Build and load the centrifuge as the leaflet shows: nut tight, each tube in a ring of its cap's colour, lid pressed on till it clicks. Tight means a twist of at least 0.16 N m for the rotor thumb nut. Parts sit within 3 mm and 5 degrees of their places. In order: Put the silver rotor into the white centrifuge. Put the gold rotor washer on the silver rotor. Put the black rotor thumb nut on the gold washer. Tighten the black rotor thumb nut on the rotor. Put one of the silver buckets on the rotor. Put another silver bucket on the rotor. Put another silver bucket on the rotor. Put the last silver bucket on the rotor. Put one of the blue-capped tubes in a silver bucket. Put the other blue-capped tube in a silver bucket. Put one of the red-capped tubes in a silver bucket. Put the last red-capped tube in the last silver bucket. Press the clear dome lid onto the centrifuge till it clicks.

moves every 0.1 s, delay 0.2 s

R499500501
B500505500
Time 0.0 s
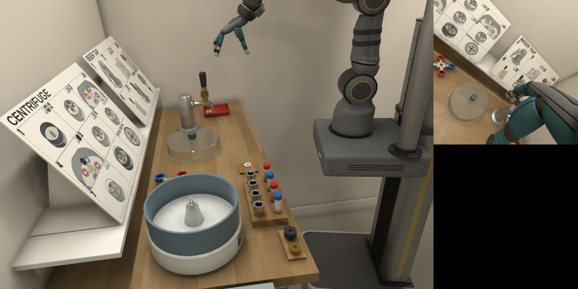C528 R507555510500600501401500514080t513490603i518589604m503589605e610522499

B500517500
B500533500
B500546500
B500554500
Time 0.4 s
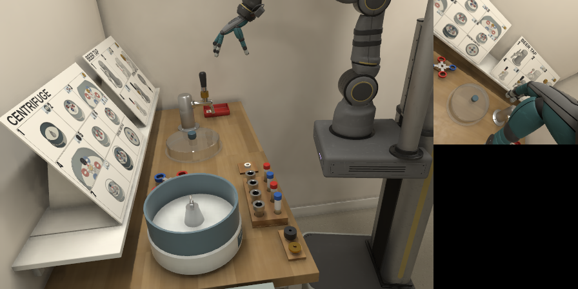C528 R506555505500600501401499514080t513490603i518589604m503589605e609522492

B500555500
B500550500
B500539500
B500525500
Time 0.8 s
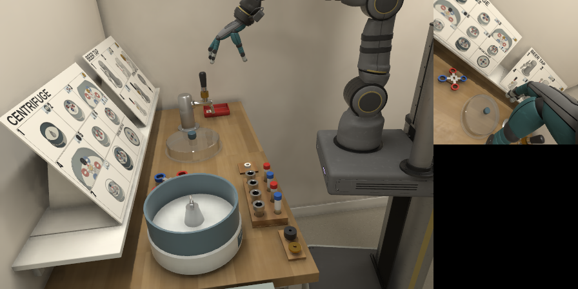C528 R502555481500600501401499514080t513490603i518589604m503589605e606522470

hold
hold
hold
hold
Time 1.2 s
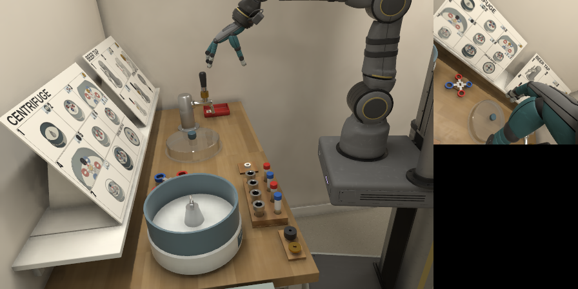C528 R502555476500600501401499514080t513490603i518589604m503589605e605522463

hold
hold
R500500501
hold
hold
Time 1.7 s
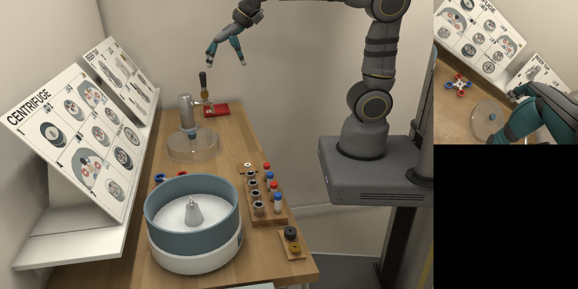C528 R502555475500600501401499514080t513490603i518589604m503589605e605522464

hold
Ri499500500m500489500
Ri497500500m500467492
Ri496500500m501453473
Ri496500500m502461461
Rm502480467
hold
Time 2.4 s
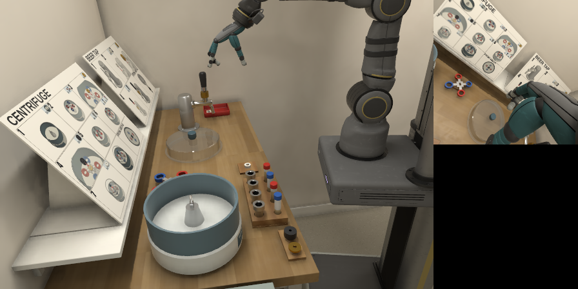C528 R502555475500600501401499514066t513490603i515589604m504548589e605522464

Rm500499493
hold
R498502500500499500500t500501500i500499500m500500499
R494506497500497500500
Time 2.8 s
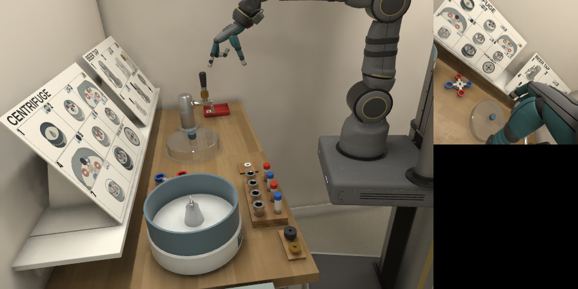C528 R502555475500600501401499514060t513489603i513589604m505537563e605522464

R489511493500495500500t500502501i500498501
R484516488500493500500
R481521485500491500500t500503501i500497501
R478524483500490500500
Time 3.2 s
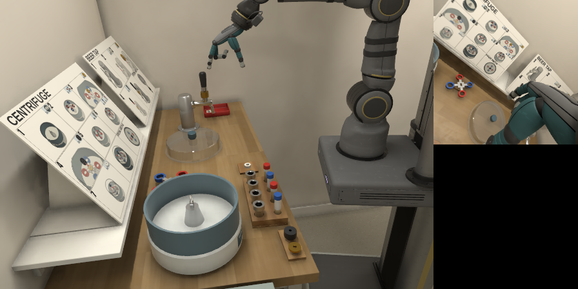C528 R499558474500600501401499510058t513491604i513588604m505537562e603522464

R476527482500489500500t500504501i500497501
R473529481500488500500t500506501i500495501
R472530480500487500500t500501500i500499500
R471530479499487500500t500502501i500497501
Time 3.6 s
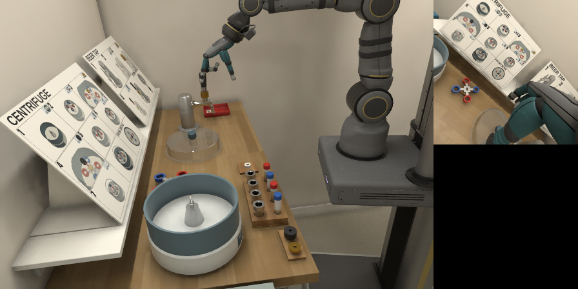C528 R492566467500600501400500498053t513494605i513584605m505537562e595523464

R472529479499487501500t500512501i500489501m500500498
R474528479499487501500t500503500i500497500m499500500
R476527480500488501500m500500501
R478525482500489500500t500498499i500503499m500500501
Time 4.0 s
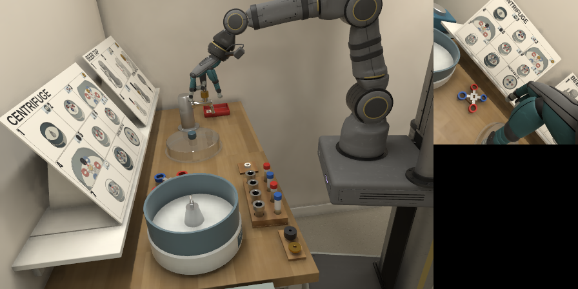C528 R482577460500600501402500482041t513502606i513576607m505537561e585525464

R480522484500491500500i500499499
R483518488500492500500t500502499
R488513491500494501500t500503500i500497500
R493507495t500515500i500486500m500500498
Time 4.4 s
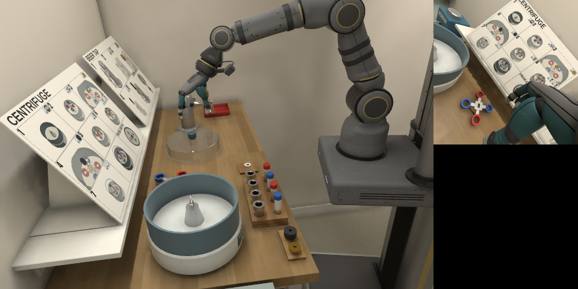C528 R475585453500600501405500469042t513501605i513577606m505536562e576528464

Rt500501500i500498500m501500500
Ri500503500m500500501
R500500501m500500501
hold
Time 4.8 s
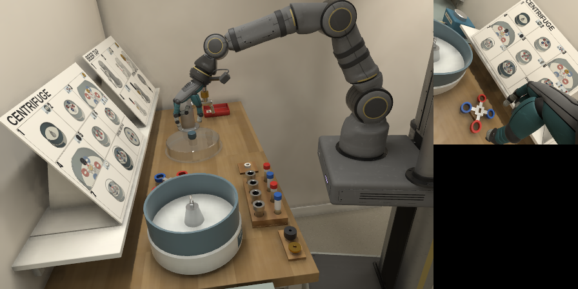C528 R472588451499600501406499465032t513508605i513570606m506536562e574529465

hold
hold
R500499502
hold
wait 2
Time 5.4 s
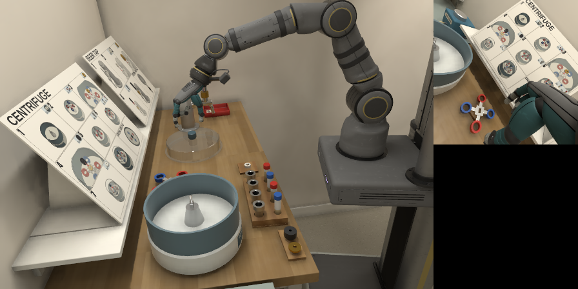C528 R472588452499600501406499465039t513504605i513575606m505537563e574529465

R497505499
R494511498t500503500i500498500
R491518497t500510500i500491500m500500498
R488522497t500501500i500501500m499500500
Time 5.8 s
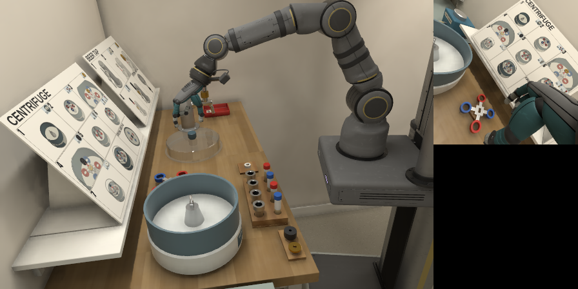C528 R471590451499600501406500465039t513504605i513575606m505537563e573530465

R486527496500501500500t500506500i500495500m500500499
R484530496t500497500i500503500m500500501
R483533495
R482534495499501500500i500502500
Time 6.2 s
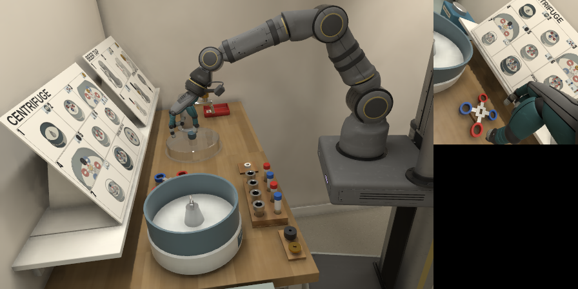C528 R467598450499600501406500466031t513510605i513570606m505537562e567533464

R482535494
R483535494500501500500t500501500i500501500
R483534494500501501500t500503500i500500499
R484533495t500512499i500490499m500500498
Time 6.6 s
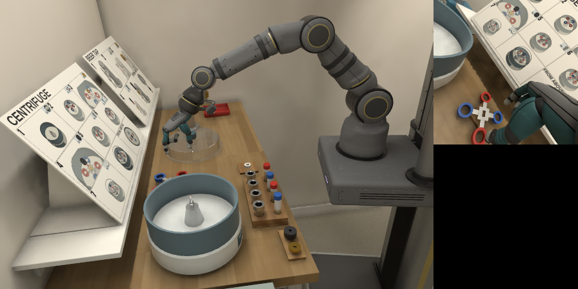C528 R460611448500600501406500467035t513507605i513573606m505537562e559540464

R485529496500501501500t500501500i500498500m501500500
R486526496t500504500i500495500m500500499
R489522497500501500500t500495500i500503500m500500501
R491518498
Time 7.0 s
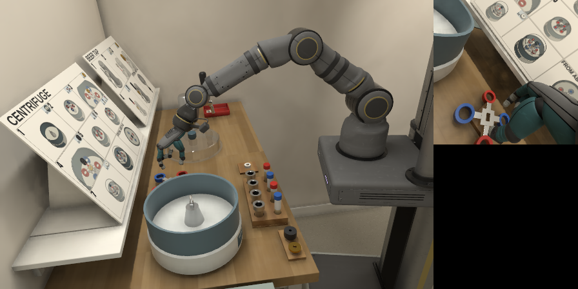C528 R455622446499600501405500468027t513512605i513568606m506537562e552547463

R495511499
hold
hold
hold
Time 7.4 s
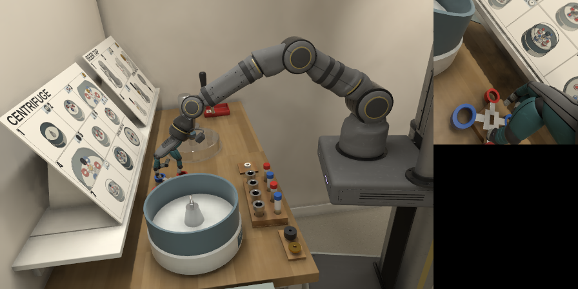C528 R452626445499600501405500468032t513509604i513570605m505537562e550550462

R500500501
R500502501
R500505501
R500507501
R500507501
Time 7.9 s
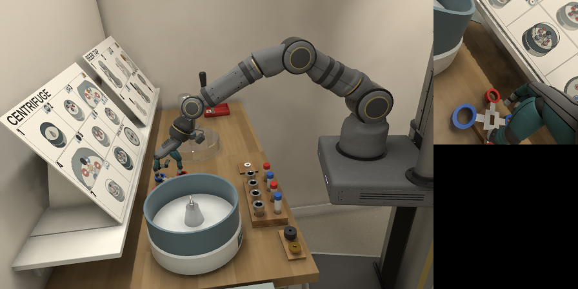C528 R452627445499600501405500468032t513509604i513570605m505537562e549551462

R500506501
R500506501
R500506501
R500506501
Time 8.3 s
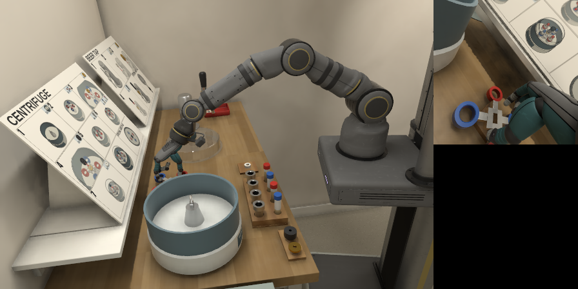C528 R452630445499600501405500468032t513509604i513570605m505537562e549552463

R500507501
R500507500
R500507501
R500506501
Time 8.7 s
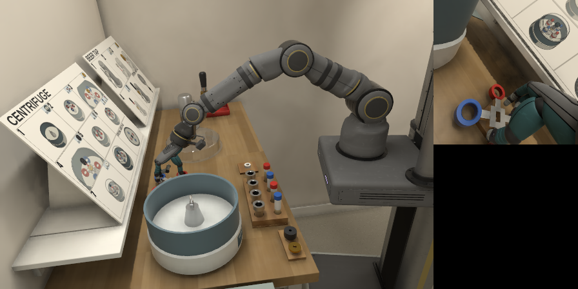C528 R452632445499600501405500468032t513509604i513570605m505537562e548553463

R500505501
hold
hold
R501500501
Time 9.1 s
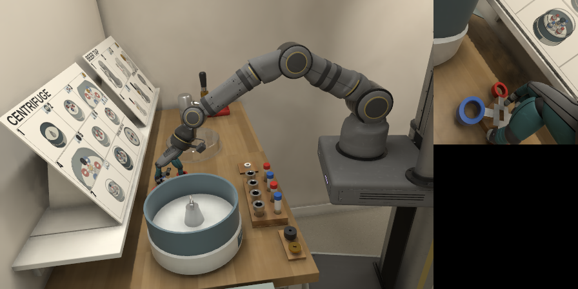C528 R452634445499600501405500468032t513509604i513570605m505537562e547554463

hold
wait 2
R500498500t500504500i500497500
R501497500t500506500i500495500
Ri500495500
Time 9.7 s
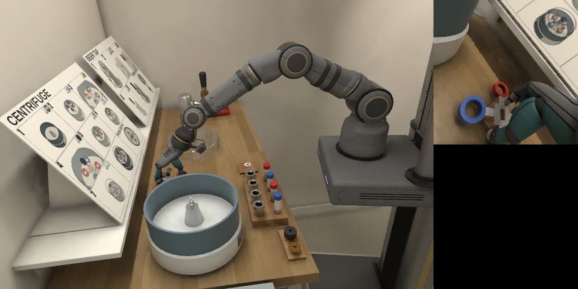C528 R452635445499600501405500468031t513509604i513569605m505537562e547554463

R502498501t500505500i500495500
R501499501t500504500i500495500
Rt500504500i500501500
Ri500496499
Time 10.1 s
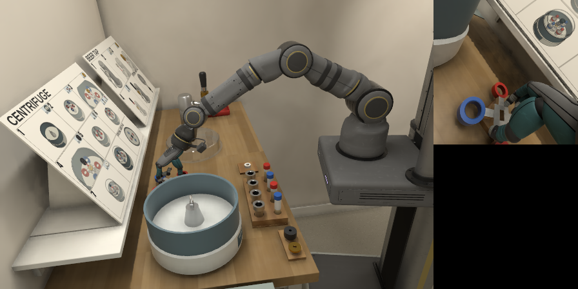C528 R453634445499600501405500468023t513515605i513564605m505537562e548553463

Rt500510498i501489498m500500498
Rt501516496i502481496m500500497
Rt501517496i502481496
Rt501513497i502486497m500500497
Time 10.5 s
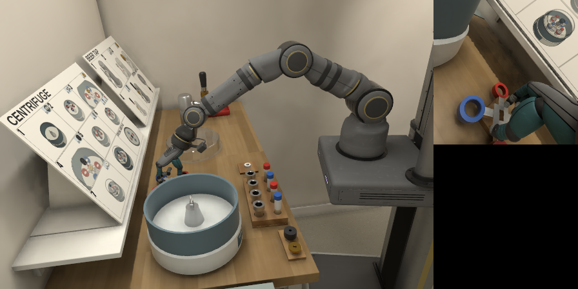C528 R453634445499600501405500468020t513517604i513562605m505537561e548553463

Rt501508499i501492499
Rm500500497
hold
Rm500500497
hold
R500499500
R500495500m500501498
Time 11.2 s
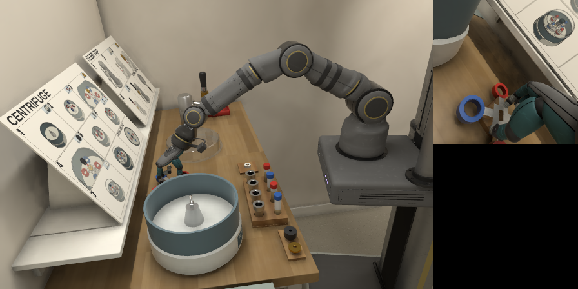C528 R453634445499600501405500468020t513516605i513562605m505537555e548553463

R501491500
R501486500
R502483500
R502480500t500510498i501490498
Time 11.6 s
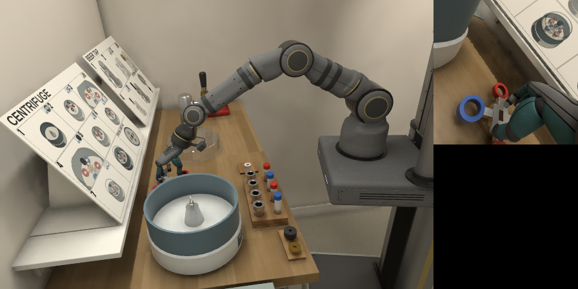C528 R453632445499600501405500468021t513516605i513562605m505538553e549552463

R503477500t500512498i501488498
R503475499t500514497i501486497
R504473498t501516497i502484497
R505471497500498500500t501517496i502483496
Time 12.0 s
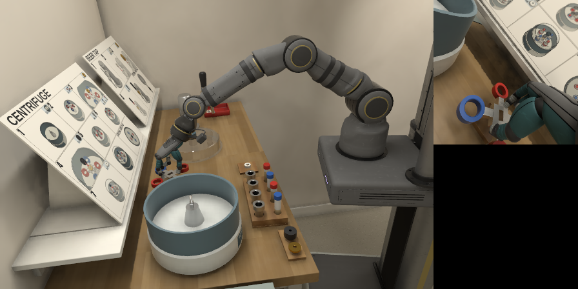C528 R454624445499600501405500468020t513517604i513562605m505538553e551548462

R505469496500495500500t502519495i503481495
R506468494500492500500
R506468492500491500500t501520495i502480495
R508469489500490500500
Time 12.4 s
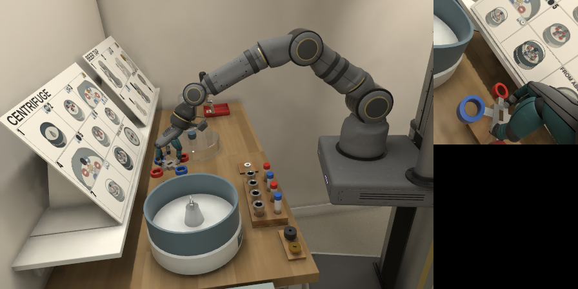C528 R455614443499600501407500464019t513517604i513562605m505538553e554544463

R509471489500490500500
R509475488500490500500
R509479487500490500500
R509482484499490500500
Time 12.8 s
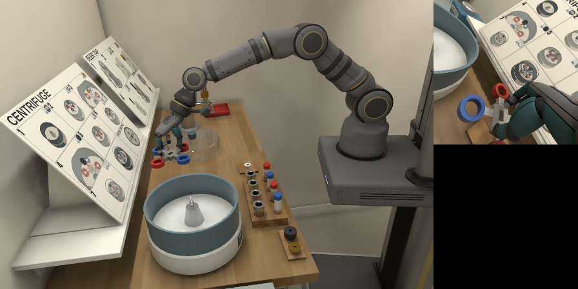C528 R458604439499600501412499453019t513517604i512561605m505538553e557541463

R510483482499490499500
R510484480500490499500
R510485478500491500500
R510488477500491500500
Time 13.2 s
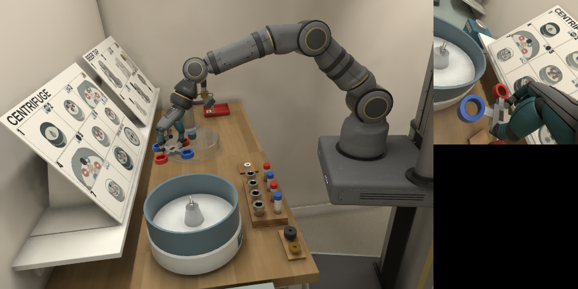C528 R462598433499600501418500443019t513517604i512561605m505538553e559540463

R511490476500491500500
R510491477500492500500
R509492477500493500500
R509494478499493500500
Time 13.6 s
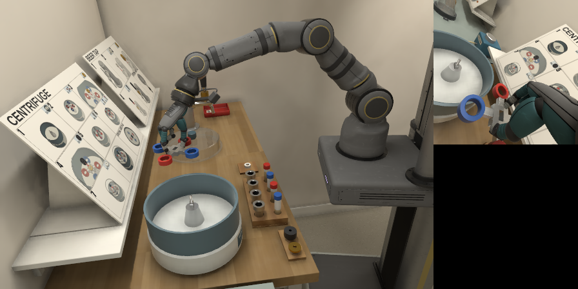C528 R466595424499600501425500434019t513517604i512561605m505538553e560539461

R509496479499494500500
R508497483500495500500
R507497486500496500500
R504498491
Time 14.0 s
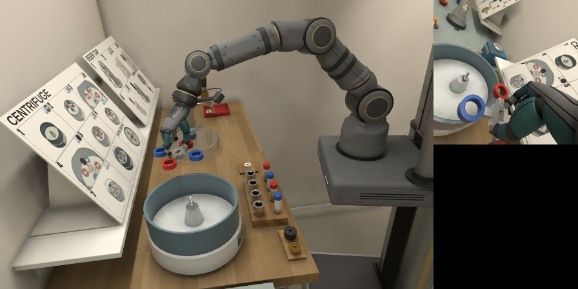C528 R469593417499600500430499429019t513517604i512561605m505538553e560539460

hold
hold
hold
R502499496500498500500
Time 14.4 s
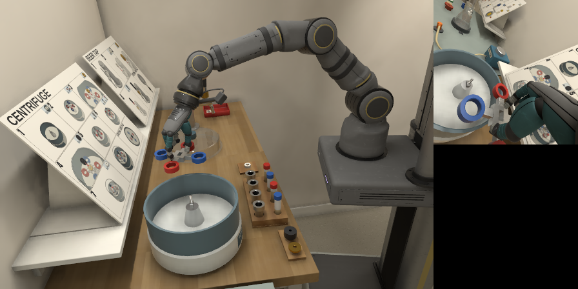C528 R470593414499600500432500427019t513517604i512561605m505538553e560539459

R503500491500496500500
R505500484500493500500
R505501481500492500500
R507501477499490500500
R508503475499489500500
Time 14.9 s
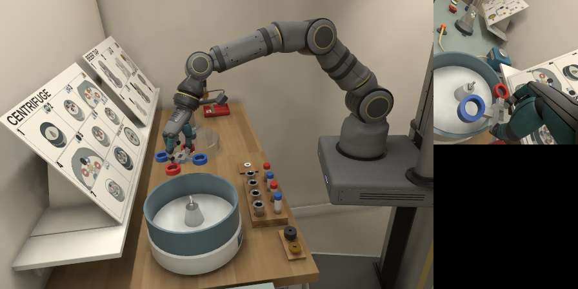C528 R471593410499600500436500423019t513517604i512561605m505538553e559540458

R508503474499488500500
R508505475500488500500
R508507476500488500500
R507508478499489501500
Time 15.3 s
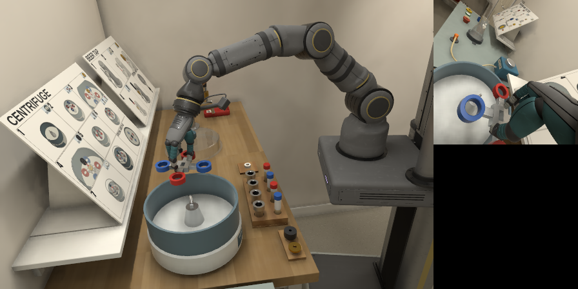C528 R473594401499600500446499416019t513517604i512561605m505538553e557542456

R506510481499490501500
R506512483499490500500
R505512486500492500500
R504510490500493500500
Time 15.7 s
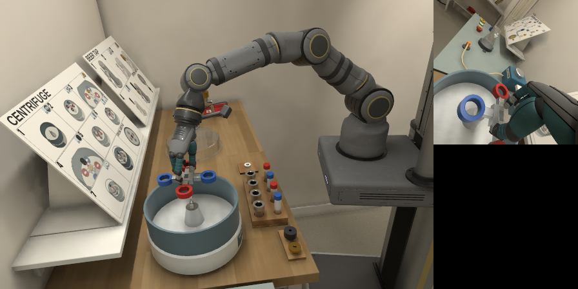C528 R476598393498600499458498409019t513517604i512561605m505538553e554545453

R502506495t500520495
R501502498
hold
hold
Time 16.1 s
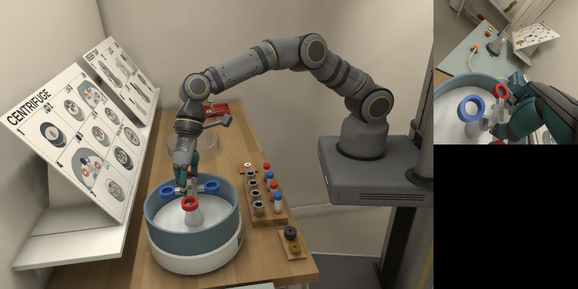C528 R477601390499600499465499406019t512517604i512561605m505538553e553548452

hold
R500499502
R500500502
hold
R500501502500501500500
R501502502
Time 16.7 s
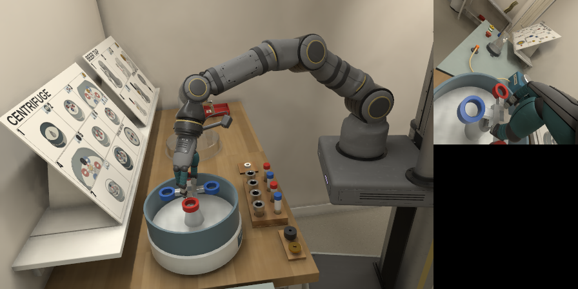C528 R477602390498600499465499406019t512517604i512561605m505538553e553548452

R501503502500501500500
R501503501500501500500
R500504501
R500504501
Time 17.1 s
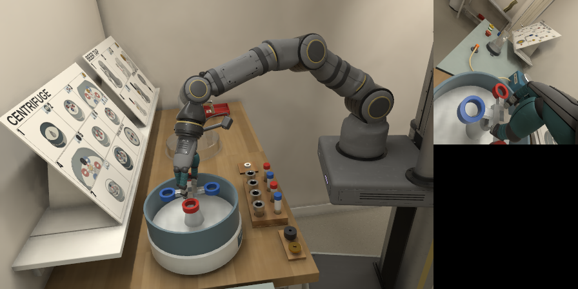C528 R477603390498600499464499407019t512517604i512561605m505538553e553547453

R500505501
R500505501
R500505501
R500505501
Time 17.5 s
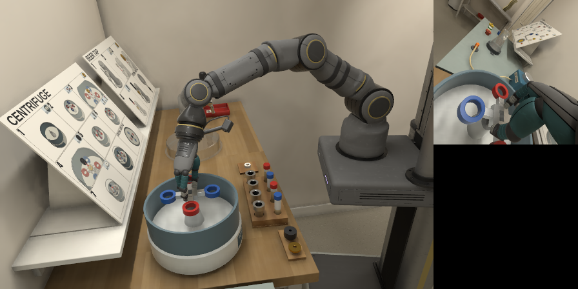C528 R477605390498600499464499407019t512517604i512561605m505538553e553548453

R501505501
R501505501
R500504501
R500504501
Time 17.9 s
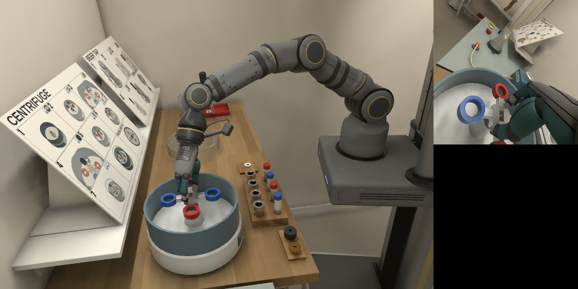C528 R477607390498600499464499407019t512517604i512561605m505538553e552548453

R500505501
R500505501
R500505501
R500504502
